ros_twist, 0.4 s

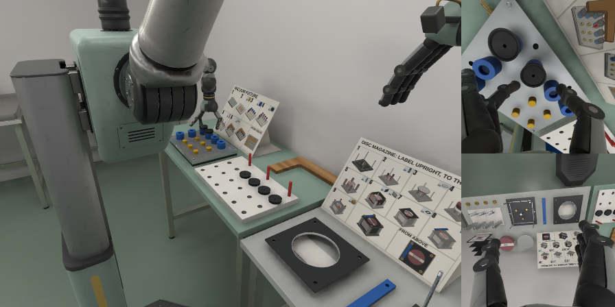R 403 -536 501, 0 0 -100, 0 100 0, 126, tips 0 -75 145, 23 74 147, 0 74 147, -23 74 147. L 538 539 85, 0 0 -100, 71 -71 0, 60, tips 0 40 145, 23 -99 132, 0 -38 146, -23 -97 134. Base. Camera -68 -729 622, 45 77 -45, 87 -50 1

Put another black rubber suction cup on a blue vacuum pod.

right_twist: {linear: {x: 0.000, y: -0.001, z: -0.001}, angular: {x: 0.00, y: 0.00, z: 0.00}}
right_gripper: {position: 0.126}
right_thumb: {thumb_x: 0.000, thumb_y: 0.000, thumb_z: 0.000}
right_index: {index_x: 0.000, index_y: 0.000, index_z: 0.000}
right_middle: {middle_x: 0.000, middle_y: 0.000, middle_z: 0.000}
right_ring: {ring_x: 0.000, ring_y: 0.000, ring_z: 0.000}
left_twist: {linear: {x: -0.018, y: -0.213, z: 0.015}, angular: {x: 0.01, y: 0.01, z: 0.00}}
left_gripper: {position: 0.060}
left_thumb: {thumb_x: 0.000, thumb_y: 0.000, thumb_z: 0.000}
left_index: {index_x: 0.000, index_y: 0.000, index_z: 0.000}
left_middle: {middle_x: 0.000, middle_y: 0.000, middle_z: 0.000}
left_ring: {ring_x: 0.000, ring_y: -0.007, ring_z: -0.008}
cmd_vel: {linear: {x: 0.000, y: 0.000}, angular: {z: 0.000}}
